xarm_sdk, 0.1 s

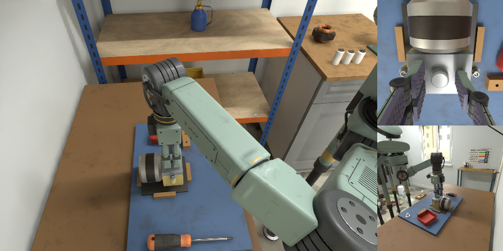R 666 -143 112, 0 0 -100, -14 -99 0, 36. Camera 710 239 632, -16 -67 -73, -97 23 0
arm.set_servo_cartesian([666.2, -143.3, 112.0, -179.9, 0.0, -8.2])
arm.set_gripper_position(257)

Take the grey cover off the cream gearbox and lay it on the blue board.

arm.set_servo_cartesian([666.2, -143.2, 111.9, -180.0, 0.0, -8.2])
arm.set_gripper_position(73)
